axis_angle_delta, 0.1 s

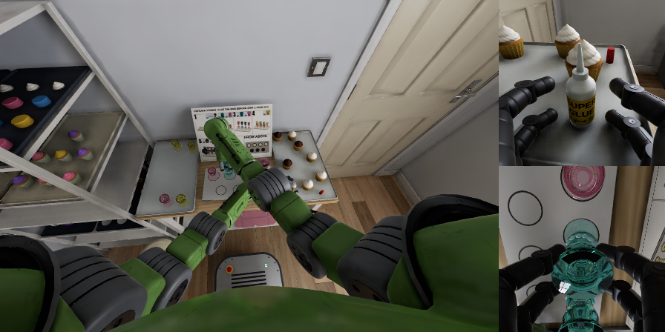R 571 59 122, 2 -4 -100, 100 0 2, 27, tips 19 -22 145, 18 21 146, -18 21 146, -18 -20 146. L 458 -260 34, 14 -96 -25, -99 -14 -5, 53, tips 19 34 146, 18 -34 147, -18 -33 146, -18 34 146. Base. Camera 104 -6 813, 54 -5 -84, -9 -100 0

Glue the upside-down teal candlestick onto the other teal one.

right position: 0.0 0.0 0.3; gripper: 1.2; thumb: 0.0 1.3 -0.5; index: 0.0 -1.7 -0.6; middle: 0.0 -1.7 -0.6; ring: 0.0 1.5 -0.5
left position: 0.0 0.0 0.0; gripper: 5.2; thumb: 0.0 0.0 0.0; index: 0.0 0.0 -0.1; middle: 0.0 0.0 0.0; ring: 0.0 0.0 0.0
base: 0.0 0.0 0.0
